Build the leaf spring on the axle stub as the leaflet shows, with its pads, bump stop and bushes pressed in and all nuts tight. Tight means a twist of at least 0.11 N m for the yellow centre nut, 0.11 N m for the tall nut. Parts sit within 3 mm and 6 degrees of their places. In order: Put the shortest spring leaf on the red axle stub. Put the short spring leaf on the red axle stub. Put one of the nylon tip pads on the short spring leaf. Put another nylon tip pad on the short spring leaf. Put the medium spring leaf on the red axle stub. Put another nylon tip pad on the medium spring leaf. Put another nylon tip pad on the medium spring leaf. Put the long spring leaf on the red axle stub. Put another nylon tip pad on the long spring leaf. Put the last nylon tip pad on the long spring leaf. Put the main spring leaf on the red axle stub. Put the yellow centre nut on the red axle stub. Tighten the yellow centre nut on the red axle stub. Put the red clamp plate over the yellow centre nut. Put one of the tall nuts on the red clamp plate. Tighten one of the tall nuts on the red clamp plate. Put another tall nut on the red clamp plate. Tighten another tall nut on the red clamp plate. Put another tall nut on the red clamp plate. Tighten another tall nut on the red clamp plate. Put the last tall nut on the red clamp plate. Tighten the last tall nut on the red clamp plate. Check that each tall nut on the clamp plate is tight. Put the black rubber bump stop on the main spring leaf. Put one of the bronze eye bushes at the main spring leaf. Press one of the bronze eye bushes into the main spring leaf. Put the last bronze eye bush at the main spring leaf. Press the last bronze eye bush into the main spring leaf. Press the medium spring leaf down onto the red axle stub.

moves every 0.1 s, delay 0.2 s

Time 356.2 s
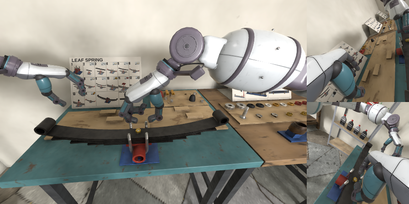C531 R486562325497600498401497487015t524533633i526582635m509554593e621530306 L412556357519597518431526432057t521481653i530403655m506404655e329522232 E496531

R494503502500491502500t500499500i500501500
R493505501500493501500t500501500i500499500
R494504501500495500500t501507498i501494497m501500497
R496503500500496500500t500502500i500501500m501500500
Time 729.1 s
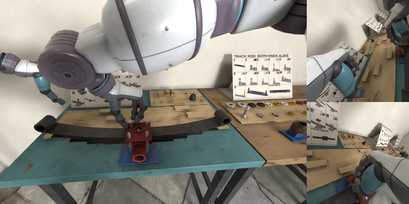C531 R475565330501600500565500576022t522536653i533580654m509579654e567482314 L412554356519596518431526432057t521481653i530403655m506404655e329522232 E496531

R500500500500446501500
R500499500500448502500e561529488
R500500500500451502500
R501499500500455502500e545529489
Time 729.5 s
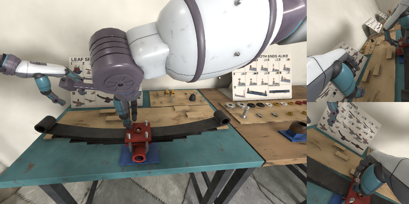C531 R475566330502600500490501600022t522536653i533580654m509579654e590489311 L412555356519596518431526432057t521481653i530403655m506404655e329522232 E496531

R500500500499458502500
R500500500499460502500e527525494
R500500501499462502500
R500500501499464502500
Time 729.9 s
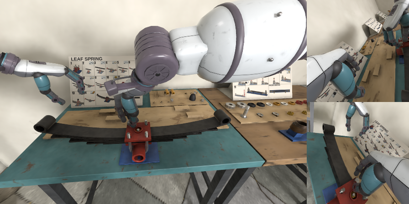C531 R475565330502600500431501572022t522536653i533580654m509579654e608500307 L412554356519596518431526432057t521481653i530403655m506404655e328522232 E496531

R500501501499464501500
R500500501499464501500e498527509
R500500500499463500500
R500500500499461500500
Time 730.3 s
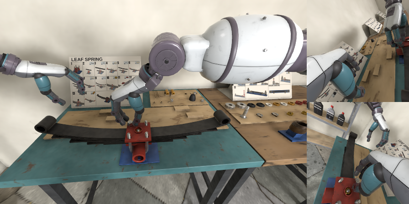C531 R475566330501600501404500527022t522537653i533580654m509579654e613511308 L412555356519596518431526432057t521481653i530403655m506404655e329522232 E496531

R499501499499458500500e475530520
R499501500499455500500
R499500500499450499500e457521524
R499499500499446499500e448513524
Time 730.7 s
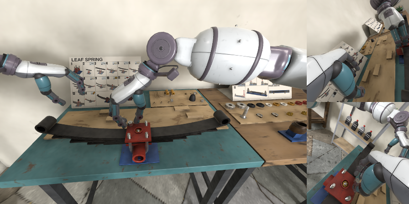C531 R475565330500600501404500471022t522537653i533580654m509579654e607522314 L412554356519597519431526432057t521481653i530403655m506404655e329522232 E496531

R499500499499444499500
R498500499499444498500e441506520
R498500500500444498500e442500516
R498499499500444498500e447481510
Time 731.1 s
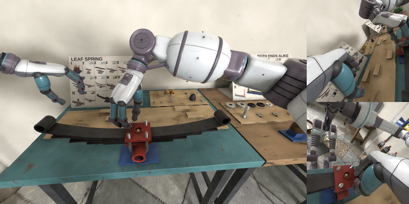C531 R475565330498600501450500413022t522537653i533580654m509579654e589530323 L412554356519597518431526432057t521481653i530403655m506404655e329522232 E496531

R499500499501444498500e454454503
R499500499501444498500e459433496 Le500502500
R500501499501445498500i500500501e463433490
R500500500501451498500e470443488
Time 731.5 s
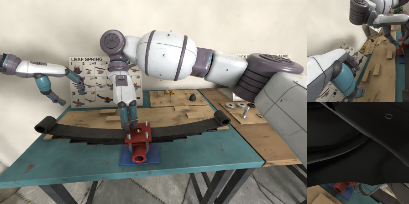C531 R475566330498600500529501404022t522537653i533579654m509579654e569523327 L412555356519597518431526432057t521481653i530403655m506404655e329522232 E496531

R501501500501471498500
Re493487496
hold
hold
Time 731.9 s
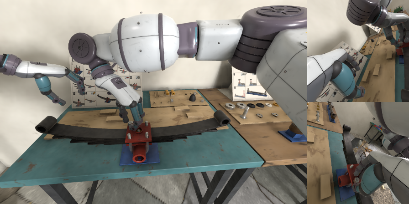C531 R475567331500600500580500441022t522537653i533579655m509579654e558503325 L412555357519596519431526432057t521481653i530403655m506404655e329522233 E496531

Rt500502500i500496499m500498500
Rt500505500i500494499m500496500
Ri500494500m500496500
R500500500t500504500i500496500m500496500
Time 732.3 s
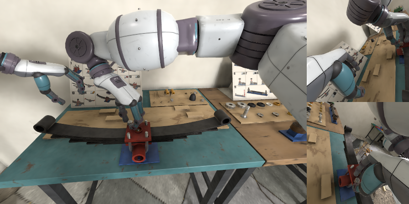C531 R475566330500600500581500441021t522537653i533579655m509579654e557500323 L412554356519597518431526432057t521481653i530403655m506404655e329522232 E496531

Rt500499500i500496500m500496500
Ri500495500m500496500
Ri501500500m500496500
Ri500501500m500496500
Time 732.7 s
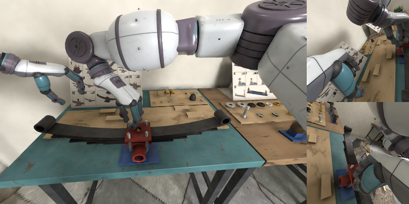C531 R475566330500600500581500441012t522540654i534573655m509574654e557500323 L412554356519597518431526432057t521481653i530403655m506404655e329522232 E496531

Rm500496501
Rm500495500
R500500500500506500500t500502500i500499500m500498500
R500500500500524500500t500507499i499496499m500498498e509501500
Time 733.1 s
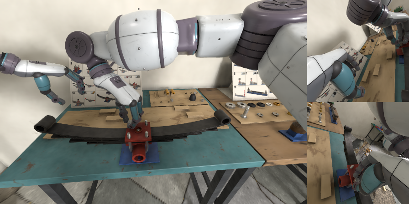C531 R475566330500600500581500441011t522539653i534573655m509569655e557500324 L412554356519597518431526432057t521481653i530403655m506404655e329522232 E496531

R500500501500542500500t500509498i499495499m500498498e518499498
R501500501500550501500t501510497i499495498m500497498e527498497
R501500500499552501500t502510497i499494498m500496498e535499495
R501500500499552501500t503512497i499493498m499495498
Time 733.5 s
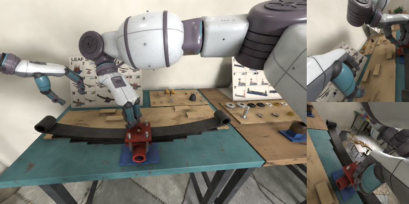C531 R475566330501600501551500414008t521541653i534572655m509567654e560500323 L412554356519597518431526432057t521481653i530403655m506404655e329522232 E496531

R501500500499551501500t503513496i499493497m499495497e549522497
R501499500500551501500t503516495i498493497m499495497e554526495
R502500500500552502500t503517495i498492497m500495497
R501499499500552502500m500495498e552494480
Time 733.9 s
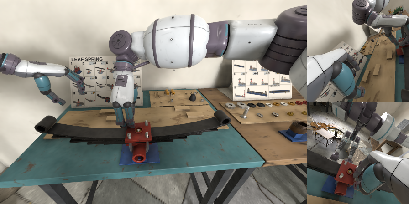C531 R475567330502600501479501402006t521541653i534571654m508566653e576503322 L412555356519596519431526432057t521481653i530403655m506404655e329522232 E496531

R501499499500552502500e548481474
R501499498500551502500i498491497e543472470
R501499498500550502500
R501499498500545502500e523457468
